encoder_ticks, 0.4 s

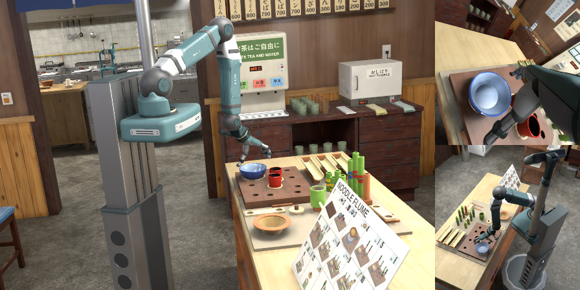R joints -59 56 127 -40 3, 266 383 119, -3 2 -100, 55 84 0, 96, tips 15 -32 111, 21 124 112, 4 125 113. Torso joints 861. Base. Camera 880 -1406 736, -38 88 -27, 92 37 -8
1372,2686,3495,1588,2085,96,15,-32,111,21,124,112,4,125,113,861,0,0,2048

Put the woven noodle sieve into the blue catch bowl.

1512,2677,3595,1492,2075,96,15,-37,106,21,129,108,4,130,108,861,0,0,2048
